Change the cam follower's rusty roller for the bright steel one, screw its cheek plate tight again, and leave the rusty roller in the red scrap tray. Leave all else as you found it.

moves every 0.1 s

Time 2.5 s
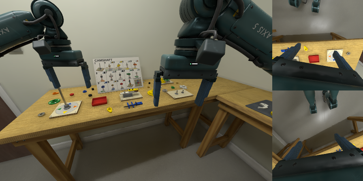C527 R528534302500600500400500498110e595513294 L438533329500600500400500499110e391511282

hold
R500498500 L500498500
R500492500e500492500 L500492500e500492500
R500485500e500484500 L500485500e500484500
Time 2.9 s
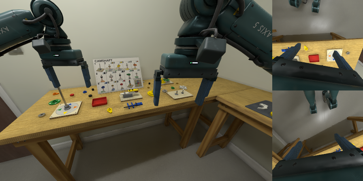C527 R530538302500600500400500498110e597519294 L441537329500600500400500498110e394517281

R500479500e500479500 L500479500e500480500
R500474500e499477500 L500474500e501477500
R500475500e499477500 L500475500e501477500
R500478500e500478500 L500478500e500479500
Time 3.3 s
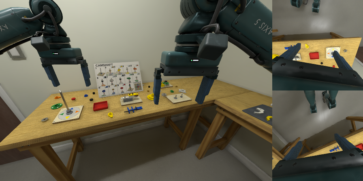C527 R525537305500600500400500498110e592518297 L436536332500600500400500499110e389516285

R500479500e500479500 L500479500e500479500
R500479500e500479500 L500480500e500479500
R500480500e500480500 L500480500e500480500
R500481500e500480500 L500481500e500480500
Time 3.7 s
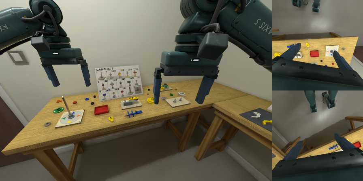C528 R527536304500600500400500498110e594517296 L438535331500600500400500499110e391516283

R500482500e501481500 L500482500e499481500
R500486500e502483500 L500486500e498482499
R500494500e502491500 L500494500e498490499
hold
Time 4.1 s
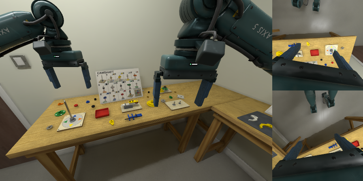C527 R531536300500600500400500497110e598515293 L442535326500600500400500498110e395513278

hold
hold
hold
hold
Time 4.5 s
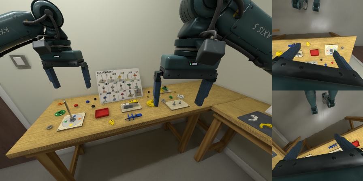C527 R531536300500600500400500497110e598515292 L442535326500600500400500498110e395513278

L500499500 B505499504
B516498512
B530497521
B542496529
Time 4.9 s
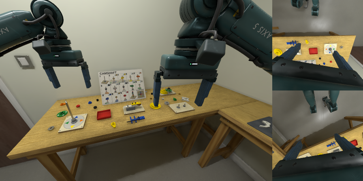C528 R528540307500600500400500496110e595519297 L438538332500600500400500497110e391517282

B552496536
B558496541
B561495543
B560495543
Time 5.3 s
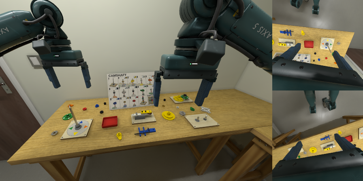C527 R527540310500600500400500495110e596519298 L437539334500600500400500496110e392518283

B556495540
B550496536
B540497529
B529498520
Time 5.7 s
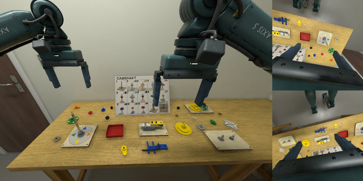C529 R526542306500600500400500497110e594521296 L437541331500600500400500497110e390520281

B516498511
hold
hold
hold
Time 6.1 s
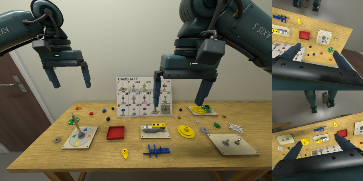C528 R532542304500600500400500499110e599521296 L443541332500600500400500499110e395519285

hold
hold
hold
hold
R505501502500500501460e508499494 L505505499500497500460e500497498
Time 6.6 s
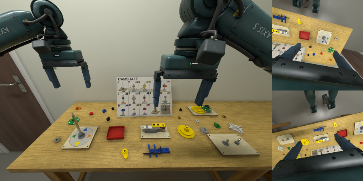C528 R532542305500600500400500499110e599521296 L443541332500600500400500499110e395519285

R511502505500500503460e517498488 L511510498500493500460e501493497
R515502507500500504460e520498485 L515511497500491500460e502491497
R516502508500500504460e520499484 L516511497500490500460e503491498
R516503508500500505460e520500483 L517513497500489500460e504494500
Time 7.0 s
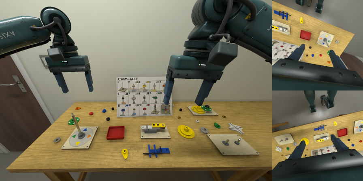C528 R538543308495600500400495499081e607520290 L448546331499600500401499487079e396516284

R516504508500500505500e520502483 L519515496500489500461
R518506508500500505500e519507485 L520516496500488500500
R518507507500500506500 L520517496500488500500
R518507508500500506500 L521518495500487499500
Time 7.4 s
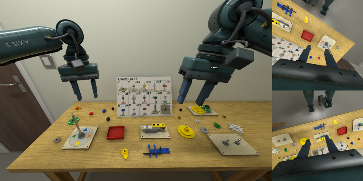C528 R545545311486599500401486499050e615523283 L457553329499600500405499469043e398515286

R517506509500500506500 L522518494500486499500
R515507509500500506500 L522519495500486500500
R514509509500500506500 L523520495500486500500
R514509508500500506500 L524520495500485500500
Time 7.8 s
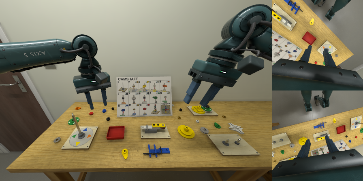C528 R552549315477597500403477499050e622530278 L467561327499600500414499449040e402516290

R513509507500500506500 L525521494500485500500
R511511508500500507500 L525521493500485500500
R509512508500500507500 L524521492500485499500
R508512507500500507500 L524521493500484499500
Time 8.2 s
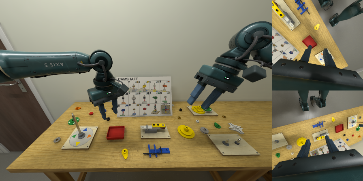C528 R558553318467594500406467499050e626535273 L478571324499600499428499430040e409517294

R506512507500500507500 L525521494500484500500
R504512507500500508500 L526521494500485500500
R503513508500500508500 L527521493500485500500
R503514507500500508500 L525520492501485500500
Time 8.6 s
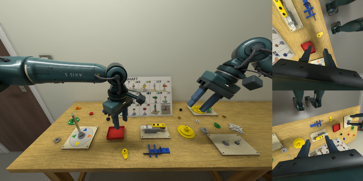C528 R560559321456590499410456499050e629540269 L490580321499600499447499415040e418517299

R504515506500500509500 L524520492501486499500
R503515505500500509500 L524521492500486499500
R501515505500500508500 L523521493500486500500
R501516506500501507500 L522520494500486500500
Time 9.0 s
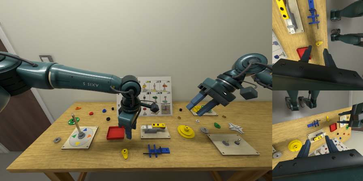C528 R561565324445583499417445499050e631545265 L500589318499600500467500406040e428519304

R502516506500500507500 L521519494500487499500
R502516504500500507500 L520518494500488499500
R502515503500500507500 L519516495500489500500
R501514503500500506500 L518514495500489500500
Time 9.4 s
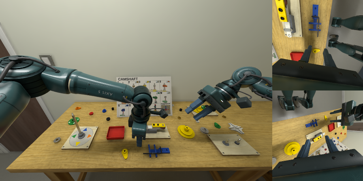C528 R562572326436577499423436499050e633548262 L509597315500600499485499401040e437522306

R501514503500500506500 L516514495500490500500e519501502
R499513502500500505500 L514513496500491500500
R499511501500500504500 L513510496500493500500
R499506500 L507506497500496500500
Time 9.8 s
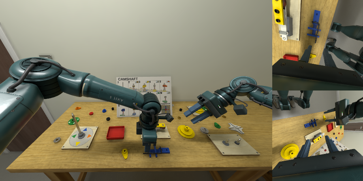C528 R561578327430571499429430499050e633550261 L515603313499600499499499400040e445523307

R500501500500501501500 L502502499
hold
hold
L500504502500500499482
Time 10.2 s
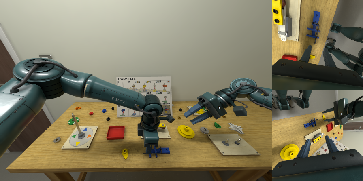C528 R562578327429571500429429500050e634550260 L516604313500600499500499400040e446523307

L500509503
L500513504
L500516504
L500518504
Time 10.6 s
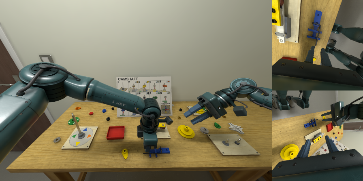C528 R562578327429571500429429500050e634550260 L516609314500600499500499400022e446526308

L500519503
L500519502
L500519501
L501518501
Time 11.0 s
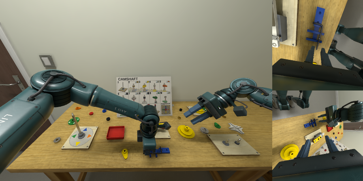C528 R561578327429571500429429500050e634550260 L516617315500600499500499400022e448531310

L501517501
L500514502
L500512501
L500507500
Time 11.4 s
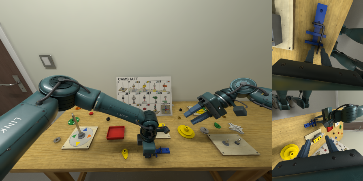C528 R561578327429571500429429500050e634550260 L516624316500600499500499400022e449535310

hold
hold
L500500500500500500495
hold
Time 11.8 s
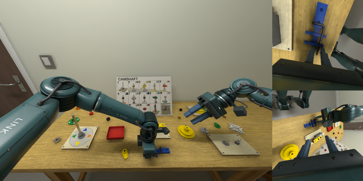C528 R561578327429571500429429500050e634550260 L516625316500600499500499400017e449536310

L500500500500500500495
hold
L500500500500500500497
hold
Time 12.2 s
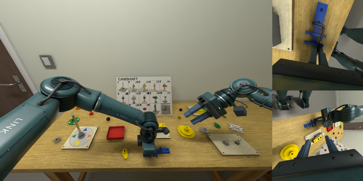C528 R561578327429571500429429500050e634550260 L516625316500600499500499400007e449536310

L500500500500500500497
hold
hold
hold
L500491499
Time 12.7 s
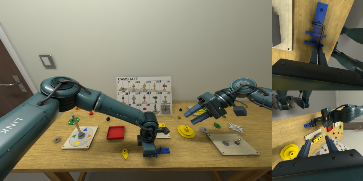C528 R561578327429571500429429500050e633550260 L516625316500600499500499400005e449536310

L500482499
L500480500
L501481501500500498500
L504482503500500494500
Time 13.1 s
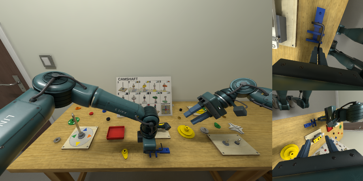C528 R562578327429571500429429500050e634550260 L516617316502600500500500400005e447532310

L508482504500500490500
L512484505500500489500
L515485506500500488500
L517487507500500488500
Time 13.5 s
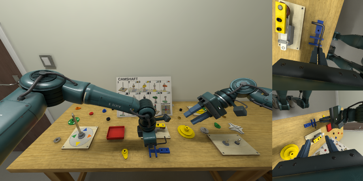C528 R562578327429571500429429500050e634550260 L521609318518598500500499400005e441531309

L517489507500500488500
L518489508500500487500e492504500
L517490508500500487500
L517491507500500487500
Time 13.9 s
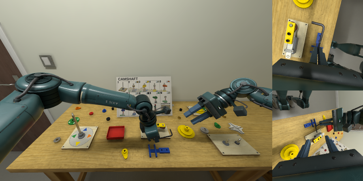C528 R562578327429571500429429500050e634550260 L529604321536593499500499400005e438533310

L517492506500500487500
L516493507501500487500
L515493507501499488500
L515494506500499488500
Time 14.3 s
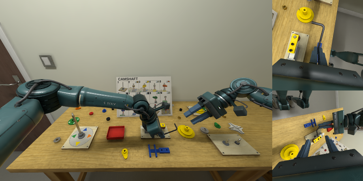C528 R561578327429571500429429500050e633550260 L536601324553585500500500400005e435538310

L515495505500500489500
L513495505500500490500
L512496505500500491500
L511498504500500491500
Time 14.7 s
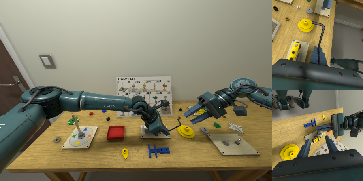C528 R561578327429571500429429500050e633550260 L542599326566576500500499400005e434544311

L510499504500500493500
L505499503500500496500
L502499500
hold
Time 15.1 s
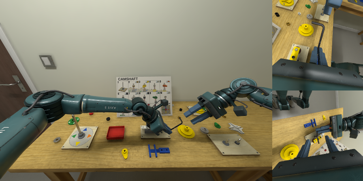C528 R561578327429571500429429500050e633550260 L545599327571571500500499400005e434547311

hold
hold
hold
L500500499
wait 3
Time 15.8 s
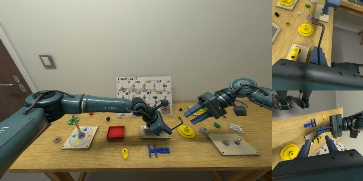C528 R561578327429571500429429500050e633550260 L545599327571571500500499400005e434547311

R495506500500499500470
R490511500
R487515499
R486516500
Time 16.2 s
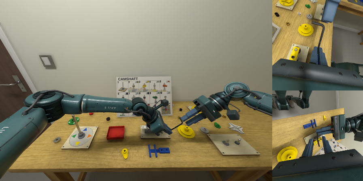C528 R557583327429571499429429499025e633551261 L545599327571571500500499400005e434547311

R486516500
R487515500
R488514501
R489511501
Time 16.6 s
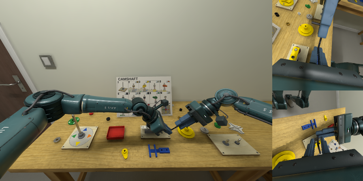C528 R551590327429571499429429499020e632553264 L545599327571571500500499400005e434547311

R494506500
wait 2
R500500500
R500500500500500500480
hold
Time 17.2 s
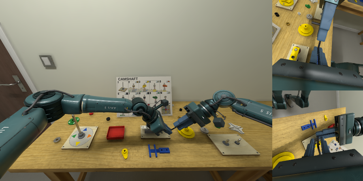C528 R550591327429571499429429499019e631554265 L545599327571571500500499400005e434547311

hold
hold
L500500500
hold
hold
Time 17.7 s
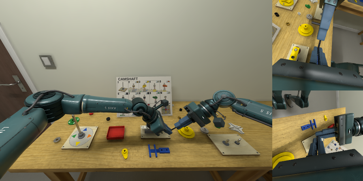C528 R550591327429571499429429499004e631554265 L545599327571571500500499400005e434547311

hold
L500500500500500500525
hold
hold
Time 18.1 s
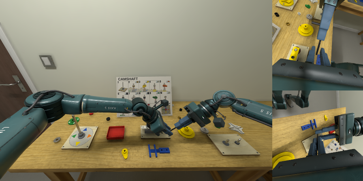C528 R550591327429571499429429499004e631554265 L545599327571571500500499400022e434547311

hold
hold
hold
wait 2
L495495499
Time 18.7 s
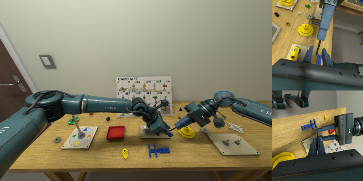C528 R550591327429571499429429499004e631554265 L545599327571571500500499400030e434547311

L490490499
L486489500
L484490500
L482493500500500499500
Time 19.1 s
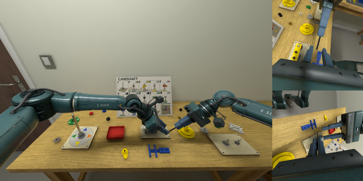C528 R550591327429571499429429499004e631554265 L538594327571571500500500400030e428545309

L480496500500500498500
L477498502500500497500
L475499504500500497500
R499500501498503499500 L475502505500500496500
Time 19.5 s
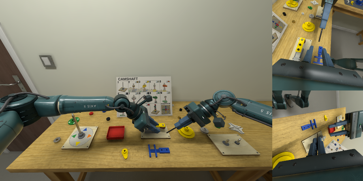C528 R550591327430571499429430500004e631554265 L528593328574567500501500400030e417547306

R499499503497505498500 L476503506500500496500
R498499503496506497500 L476502507500500496500
R499499503496507497500 L476502507500501496500
R499499503495508498500e499494502 L477503506500501496500e479512487
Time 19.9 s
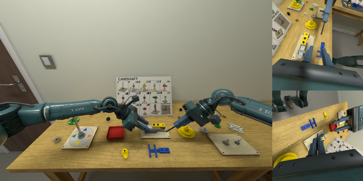C528 R550590328433574502427433512004e631553266 L517594331578562500500500400030e407553301

R499498503495508497500 L479503506500500495500e483510488
R499498503495508497500 L480505507500500495500
R499499503495508497500 L481507507500500496500
R499498503495509497500 L483509506500500496500
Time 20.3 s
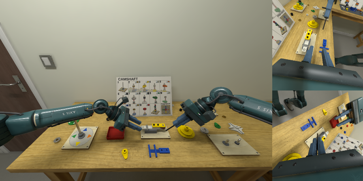C528 R549590330436577504426438526004e630551267 L508597334582557500500500400030e400559295

R498498503494509497500 L485510506500500497500
R497498503494509496500 L487510506500500497500
R498499503494510496500 L489510505500500497500
R498499503494510496500 L493506503
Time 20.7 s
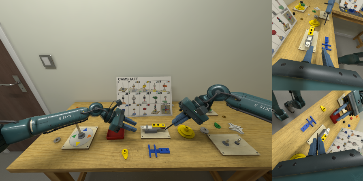C528 R548589331442581506428445543004e629550270 L503601336585553500500500400030e396564292

R497498503494510496500 L498502501
R498498504493511496500
R498498504493511496500
R498498504493511496500
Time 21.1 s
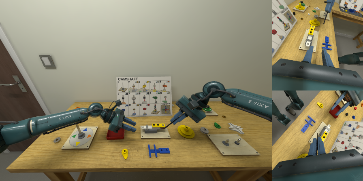C528 R547588333448585506434455560004e627549273 L503601336585553500500500400030e396565291

R498498504493511496500
R498499504493511496500
R497500504493512496500
R497500503493512495500
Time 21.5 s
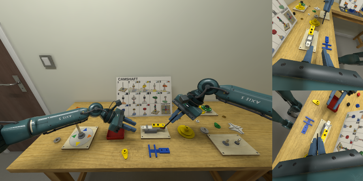C528 R546588335454589505443466575004e625547278 L503601336585553500500500400030e396565291

R498499503493512495500
R498499504492512496500
R497499504492512496500e491492511
R496500503493512495500e491490510
